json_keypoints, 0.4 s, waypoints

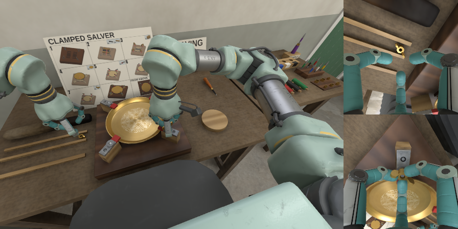R 377 -88 897, 1 1 -100, -31 95 1, 12, tips 0 -14 133, 21 3 133, -5 6 132. L 493 226 864, 0 0 -100, 79 -62 0, 34, tips 0 25 133, 21 -12 133, -22 -12 133. Base. Head -17 49. Camera 106 -22 1282, 62 -20 -76, -30 -95 0
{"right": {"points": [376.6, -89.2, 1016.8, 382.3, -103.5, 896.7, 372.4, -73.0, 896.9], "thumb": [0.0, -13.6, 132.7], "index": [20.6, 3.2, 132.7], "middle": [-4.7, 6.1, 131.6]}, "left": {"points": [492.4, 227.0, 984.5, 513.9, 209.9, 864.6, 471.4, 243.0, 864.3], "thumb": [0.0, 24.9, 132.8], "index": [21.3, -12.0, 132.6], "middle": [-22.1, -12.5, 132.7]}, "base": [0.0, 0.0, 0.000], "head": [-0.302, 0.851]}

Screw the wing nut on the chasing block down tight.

{"right": {"points": [368.2, -91.0, 1016.5, 368.6, -100.4, 896.5, 367.8, -80.4, 896.6], "thumb": [0.0, 1.2, 120.9], "index": [-5.5, -3.8, 113.6], "middle": [11.3, -6.4, 112.0]}, "left": {"points": [491.1, 226.8, 985.2, 512.8, 209.6, 865.4, 470.3, 242.8, 865.1], "thumb": [0.0, 24.6, 132.8], "index": [21.0, -11.8, 132.5], "middle": [-22.8, -12.7, 132.7]}, "base": [0.1, 0.2, 0.000], "head": [-0.300, 0.851]}
